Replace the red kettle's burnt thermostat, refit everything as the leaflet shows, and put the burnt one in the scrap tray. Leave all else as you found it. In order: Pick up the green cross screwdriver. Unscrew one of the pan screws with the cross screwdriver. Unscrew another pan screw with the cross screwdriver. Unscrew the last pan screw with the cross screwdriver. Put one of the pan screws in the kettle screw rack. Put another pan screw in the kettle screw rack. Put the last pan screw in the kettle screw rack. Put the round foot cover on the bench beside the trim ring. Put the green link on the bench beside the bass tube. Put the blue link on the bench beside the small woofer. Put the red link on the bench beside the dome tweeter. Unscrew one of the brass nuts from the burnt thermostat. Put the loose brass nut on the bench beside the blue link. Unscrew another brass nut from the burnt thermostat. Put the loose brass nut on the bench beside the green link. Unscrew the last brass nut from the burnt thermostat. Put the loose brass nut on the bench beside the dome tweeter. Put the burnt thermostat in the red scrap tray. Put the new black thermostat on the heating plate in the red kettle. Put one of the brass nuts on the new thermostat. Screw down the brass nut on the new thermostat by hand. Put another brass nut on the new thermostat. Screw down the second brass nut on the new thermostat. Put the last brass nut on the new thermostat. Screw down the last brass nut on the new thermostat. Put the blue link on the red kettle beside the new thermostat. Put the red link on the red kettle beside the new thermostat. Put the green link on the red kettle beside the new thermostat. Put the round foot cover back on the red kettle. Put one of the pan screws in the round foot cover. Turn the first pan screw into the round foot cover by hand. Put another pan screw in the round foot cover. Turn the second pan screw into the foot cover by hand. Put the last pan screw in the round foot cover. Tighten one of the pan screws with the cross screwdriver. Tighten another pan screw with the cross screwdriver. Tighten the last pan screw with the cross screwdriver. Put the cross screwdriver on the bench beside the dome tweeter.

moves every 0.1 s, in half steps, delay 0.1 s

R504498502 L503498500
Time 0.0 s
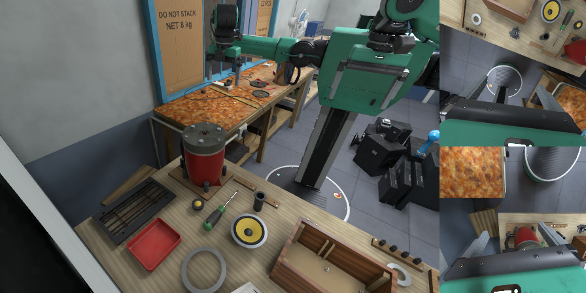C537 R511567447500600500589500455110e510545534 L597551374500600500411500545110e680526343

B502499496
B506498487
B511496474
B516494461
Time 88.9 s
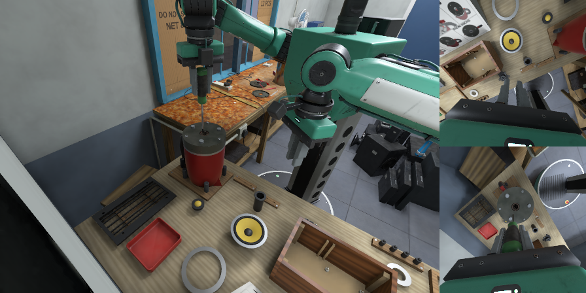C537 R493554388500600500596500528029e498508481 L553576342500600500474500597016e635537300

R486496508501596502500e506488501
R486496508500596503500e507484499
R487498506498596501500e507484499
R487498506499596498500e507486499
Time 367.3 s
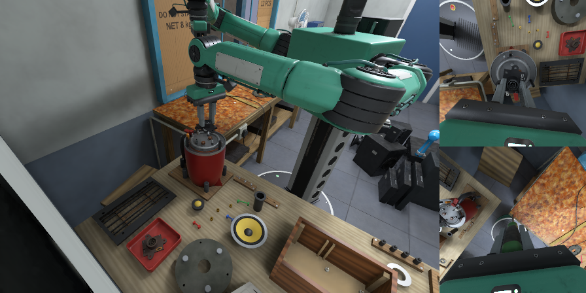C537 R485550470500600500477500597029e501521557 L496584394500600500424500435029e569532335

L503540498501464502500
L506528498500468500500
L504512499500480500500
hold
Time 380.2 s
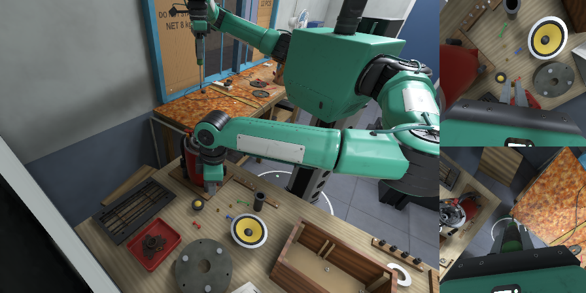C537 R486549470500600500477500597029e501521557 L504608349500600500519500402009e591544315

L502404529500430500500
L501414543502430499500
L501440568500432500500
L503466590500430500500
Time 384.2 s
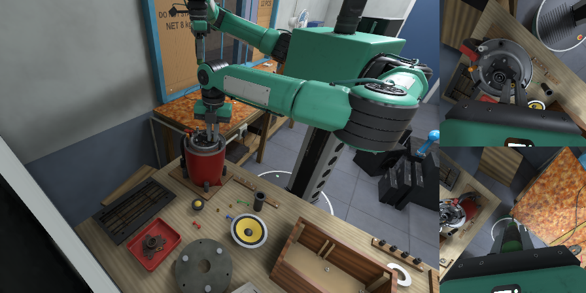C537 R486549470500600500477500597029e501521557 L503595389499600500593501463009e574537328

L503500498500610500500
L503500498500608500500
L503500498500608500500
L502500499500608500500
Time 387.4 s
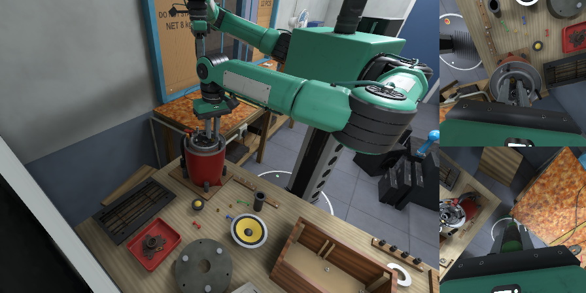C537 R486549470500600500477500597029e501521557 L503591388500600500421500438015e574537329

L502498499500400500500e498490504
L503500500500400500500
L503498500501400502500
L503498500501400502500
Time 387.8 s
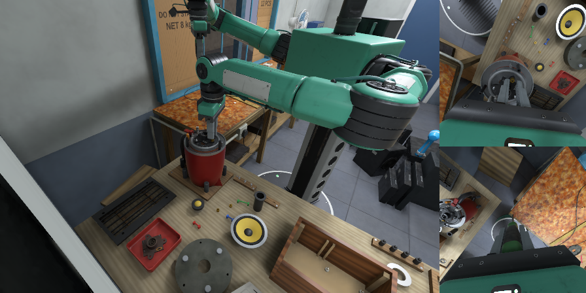C537 R486549470500600500477500597029e501522557 L502591388500600500485500401015e574536329

L504498499500400500500
L504498499500400500500
L503498500500400500500
L504498499500400500500
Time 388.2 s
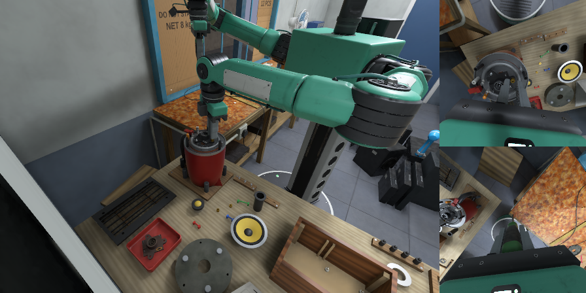C537 R486549470500600500477500597029e501522557 L503591388500600500558500419015e575534329

L504498499500402500500
L503498498500400500500
L503500500500400500500
L503504500500400500500
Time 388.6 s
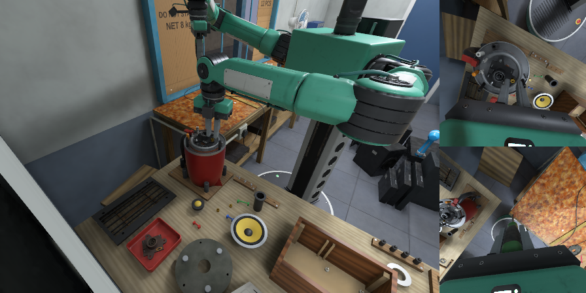C537 R486549470500600500477500597029e501522557 L503591388500600500598500481015e575533329

L503510500500400500500e498494501
L504514499500408500500e498496501
L504514499500442500500e497502502
L502512499
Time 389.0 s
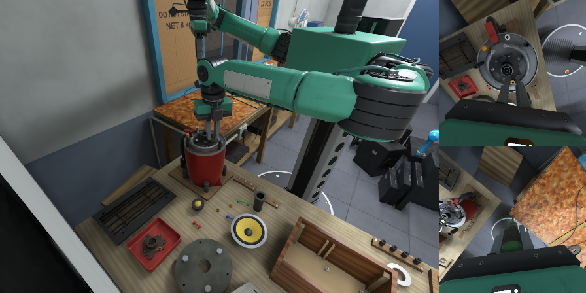C537 R486550470500600500477500597029e501521557 L503594388500600500588500548015e575532329

hold
L502502499500500500485
hold
hold
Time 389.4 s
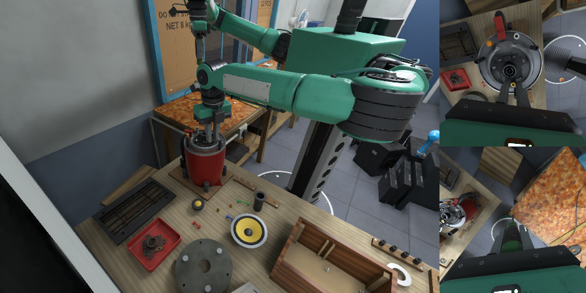C537 R486549470500600500477500597029e501521557 L503595388500600500586500552010e574533329

L503498500
L503498500500508500500
L503498500500542500500
L503498500500580500500
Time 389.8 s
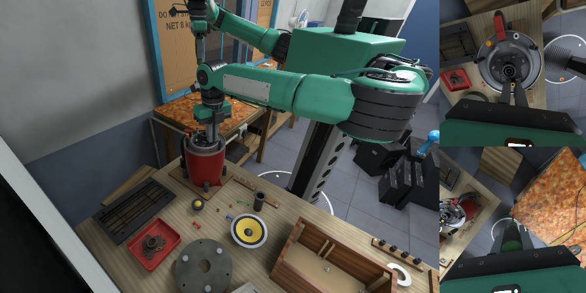C537 R486549470500600500477500597029e501521557 L503595388500600500589500546009e574533329

L503498500501596502500
L503498500501600502500
L503498500500600500500
L502498499500600500500
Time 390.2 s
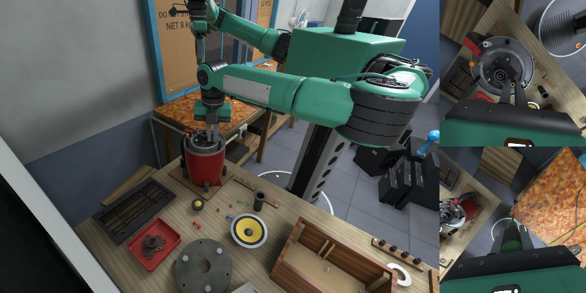C537 R486549470500600500477500597029e501521557 L503595388500600500597500475009e574535329

L502498499500600500500
L502498499500600500500
L503498500500600500500e498502501
L504498499501600502500
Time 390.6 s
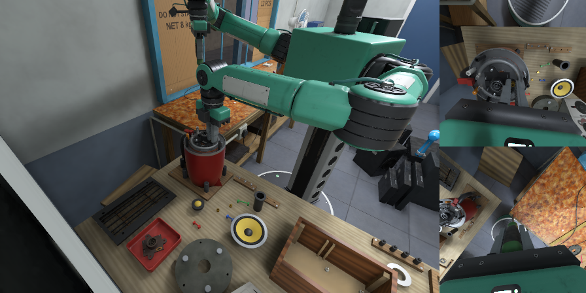C537 R486549470500600500477500597029e501521557 L502595388500600500553500415009e574536329

L504498499501600502500
L504498499500600500500
L504498499500600500500
L504498499500598500500
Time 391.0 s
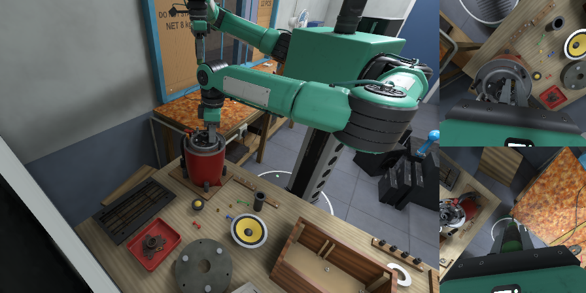C537 R486550470500600500477500597029e501521557 L503595388500600500479500402009e574538328

L504498499500600500500
L504498499500600500500
L504498499500600500500
L504498499500600500500
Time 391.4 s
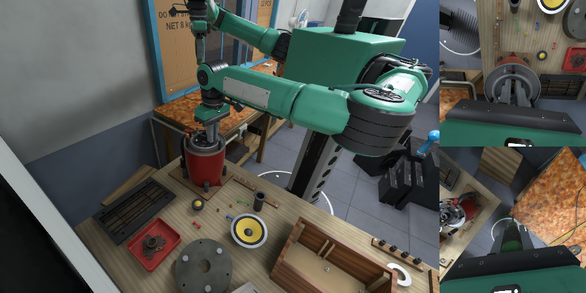C537 R486550470500600500477500597029e501521557 L503595388500600500418500443009e574539328

L504498499500600500500e498502501
L504498499500600500500
L504498499500600500500
L503498500500592500500
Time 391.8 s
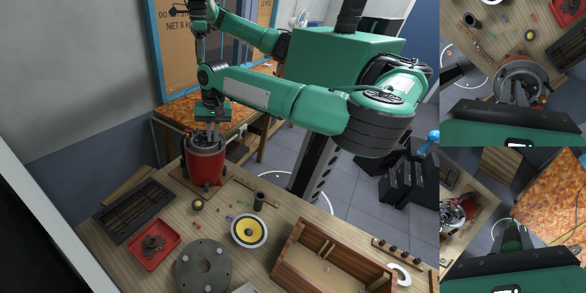C537 R486549470500600500477500597029e501521557 L503595388500600500401500516009e574540328

L503498500500558500500
hold
hold
hold
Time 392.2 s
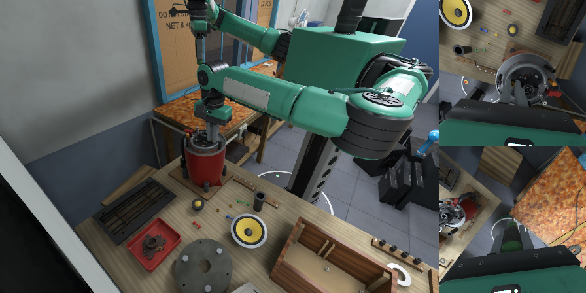C537 R486549470500600500477500597029e501521557 L503595388500600500413500549009e574540328

hold
L504498499500500500514
L504498499500500500503
L503496500
L502486499
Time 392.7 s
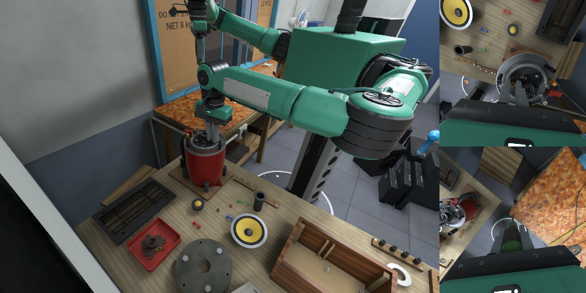C537 R486549470500600500477500597029e501521557 L503595388500600500413500549012e574540328

L502478499500494500500
L503478500500458500500
L504484502500420500503
L503490500500402500500e498486504
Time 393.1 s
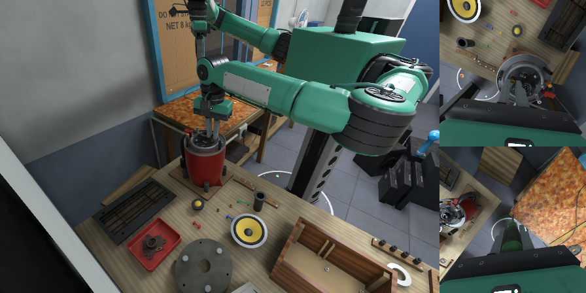C537 R486549470500600500477500597029e501521557 L503591388500600500402500520015e574538328

L502496499500400500500
L502496499500400500500
L504498499500400500500
L503498498500400500500
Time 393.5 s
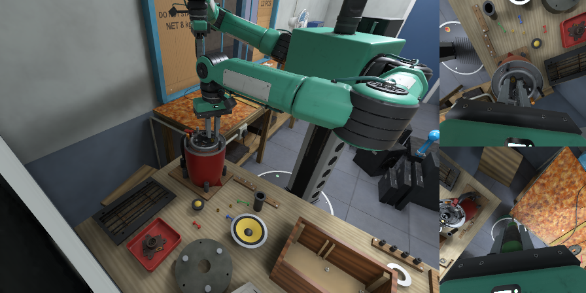C537 R486549470500600500477500597029e501521557 L503591388500600500416500446015e574536329

L503498498501400502500
L502498499498398501500
L503498500500400500500
L503498500500400500500
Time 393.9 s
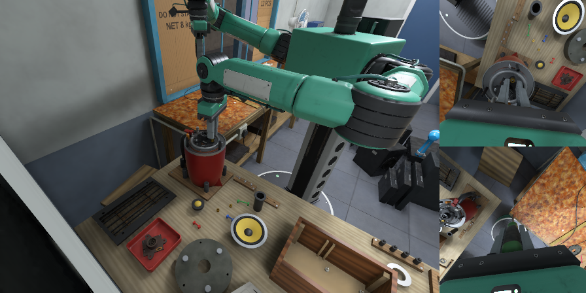C537 R486549470500600500477500597029e501521557 L503591388500600500476500403015e574535329

L504498499500400500500e500488503
L503498500500400500500
L504498499500400500500
L504498499500400500500
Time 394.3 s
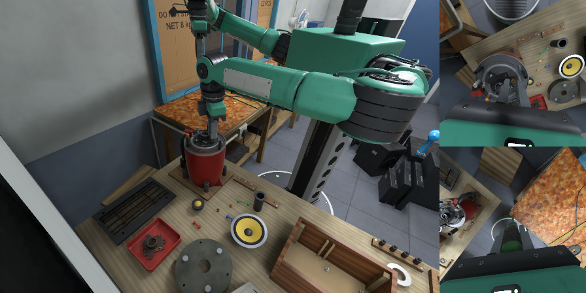C537 R486549470500600500477500597029e501522557 L503591388500600500550500413015e575533329

L502498499498400501500
L502498499498400501500
L503500498500400500500
L503502498501400502500
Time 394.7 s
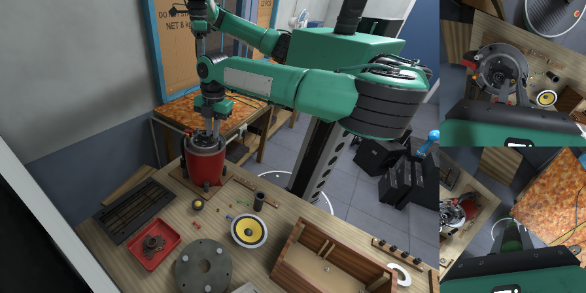C537 R486549470500600500477500597029e501522557 L503591388500600500596500472015e575531329

L502504499501400502500
L503510500500400500500
L503514500500408500500e495498504
L502514499500442500500e495500504
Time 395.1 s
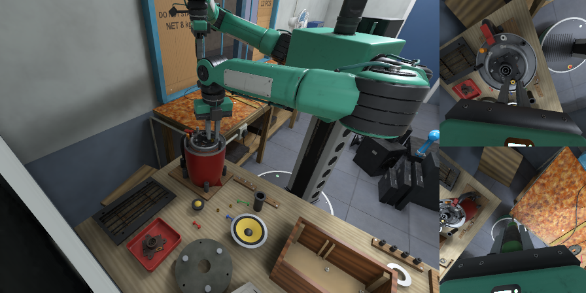C537 R486549470500600500477500597029e501521557 L503593388500600500590500544015e575530329

L504512499e497504502
hold
L503500500500500500485
hold
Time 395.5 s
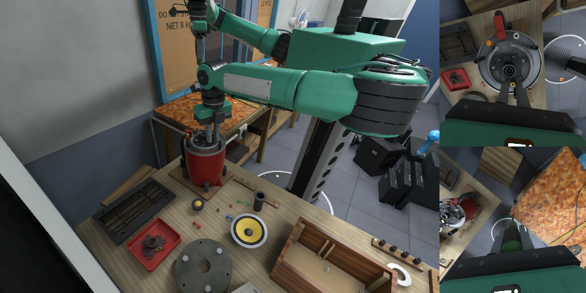C537 R486549470500600500477500597029e501521557 L503595388500600500586500551015e575530329

hold
hold
L503498498501508502500
L503498500500542500500
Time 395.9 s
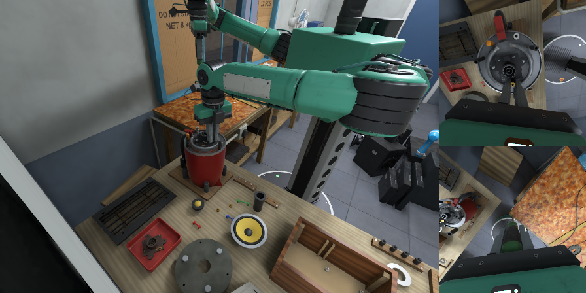C537 R486549470500600500477500597029e501521557 L503595388500600500587500549009e575530329

L503498500500580500500
L503498500500598500500
L503498500500600500500
L503498500500600500500
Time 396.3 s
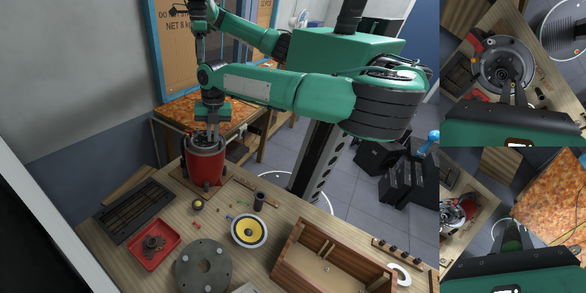C537 R486549470500600500477500597029e501521557 L503595388500600500599500484009e574533329

L503500500500600500500
L503500500500600500500
L503500500500600500500e497504502
L503500500500600500500
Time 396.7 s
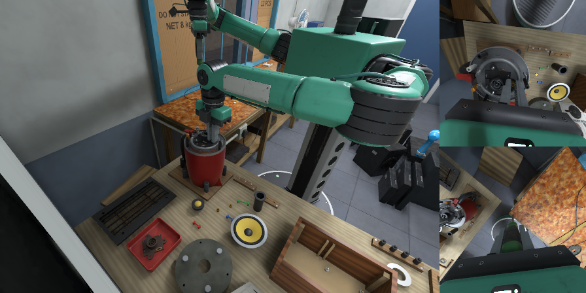C537 R486549470500600500477500597029e501521557 L503595388500600499560500420009e574534329

L503498500500598500500
L503498500500600500500
L503500500502600499500
L503500500502600499500
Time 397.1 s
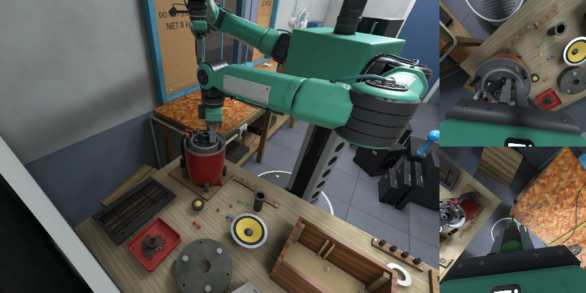C537 R486549470500600500477500597029e501522557 L503595388500600500489500401009e574536329

L503500500501600502500
L503498500501600502500
L503498500500600500500
L503498500500600500500e497502502
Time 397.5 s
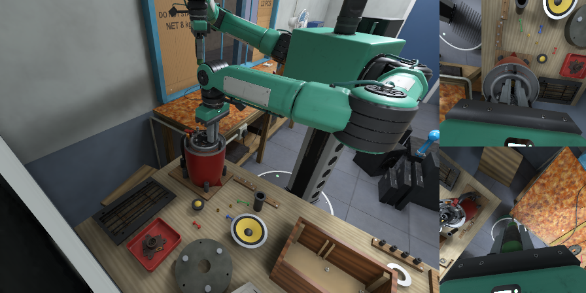C537 R486549470500600500477500597029e501522557 L503595388500600500423500436009e574538328

L503498500500600500500
L503498500500600500500
L503498500500598500500
L503498500500600500500
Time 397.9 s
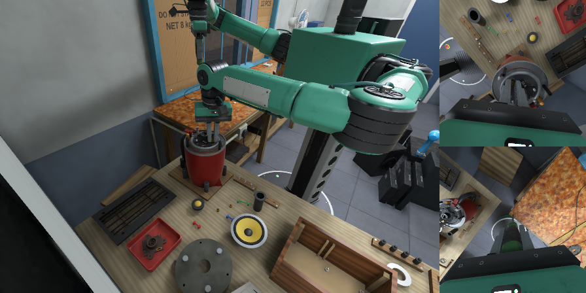C537 R486549470500600500477500597029e501521557 L503595388500600500400500506009e574538328

L503498500500594500500
L503498500500558500500
hold
hold
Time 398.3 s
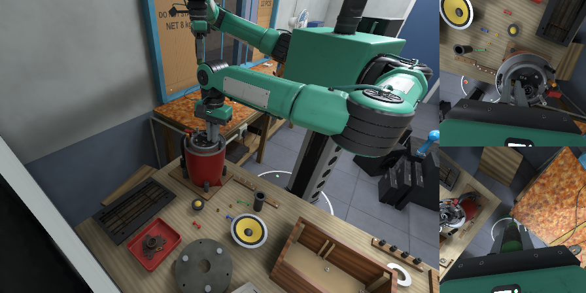C537 R486549470500600500477500597029e501521557 L503595388500600500413500548009e574539328

hold
L503498500500500500515
L503498500500500500503
L502492499
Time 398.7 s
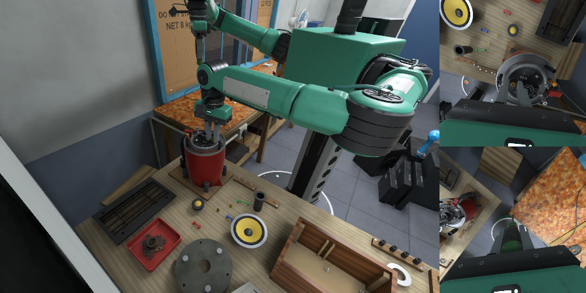C537 R486549470500600500477500597029e501521557 L503595388500600499413500548013e574539328

L502484499
L502478499501478502500
L504480499501438502500
L506484498500410500503e498482504
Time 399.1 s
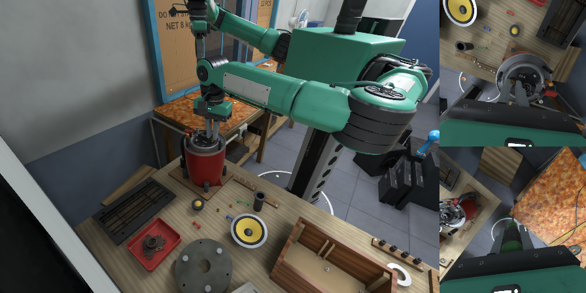C537 R486549470500600500477500597029e501521557 L503592388500600500404500528012e574537328

L504492499500400500500
L503498500500400500500
L502498499500400500500
L502498499501398502500
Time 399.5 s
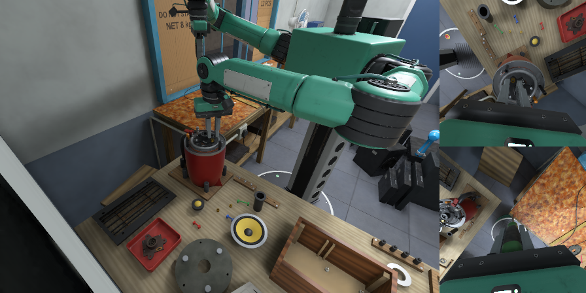C537 R486549470500600500477500597029e501521557 L503591388500600500411500455015e574535329

L504500499501398502500
L504500499500400500500
L503498500500400500500
L501498502500400500500e498486504
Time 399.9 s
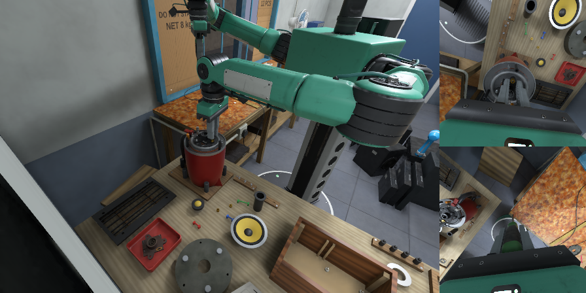C537 R486549470500600500477500597029e501521557 L503591388500600500467500406015e575534329

L503498500500402500500
L504498499500400500500
L503498498500400500500
L503498498500400500500
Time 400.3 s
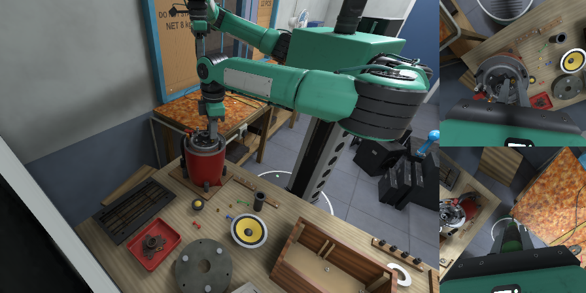C537 R486549470500600500477500597029e501521557 L503591388500600500541500409015e575531329

L503498500500400500500
L503500500500400500500
L504498499500400500500
L503498498500400500500
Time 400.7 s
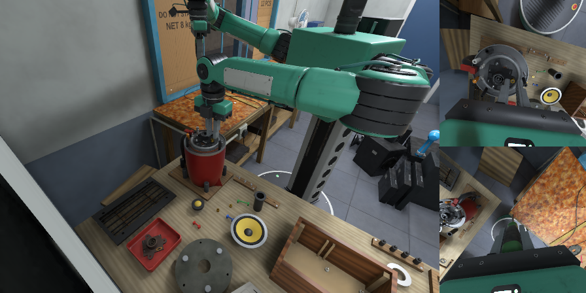C537 R486549470500600500477500597029e501521557 L503591388500600500593500462015e575530329

L502500499500400500500
L503506500500400500500
L503512500500400500500e497492505
L504514499500422500500
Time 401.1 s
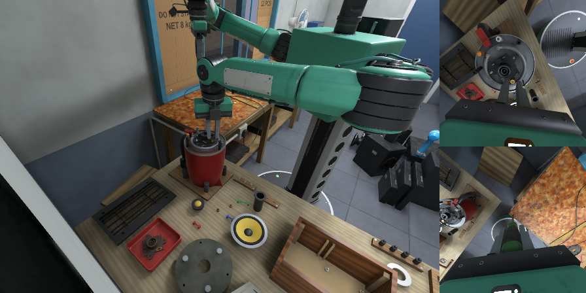C537 R486549470500600500477500597029e501521557 L503593388500600500593500537015e575528330

L503512500500464500500
L504510499
hold
L503500498500500500485
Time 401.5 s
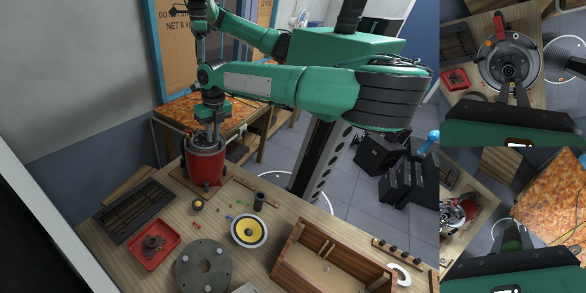C537 R486549470500600500477500597029e501521557 L503595388500600500586500551015e575528330

hold
hold
hold
L503500500500522500500
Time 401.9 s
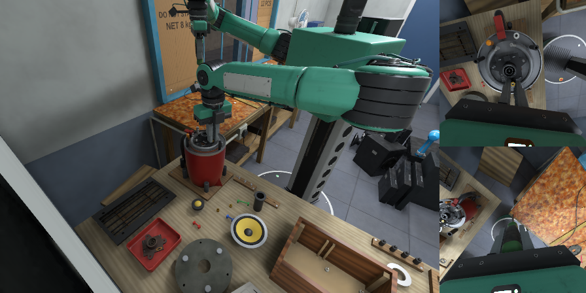C537 R486549470500600500477500597029e501521557 L503595388500600500586500551009e575528330

L503500500500564500500
L503500500501592502500
L503500500501598502500
L503500500500600500500
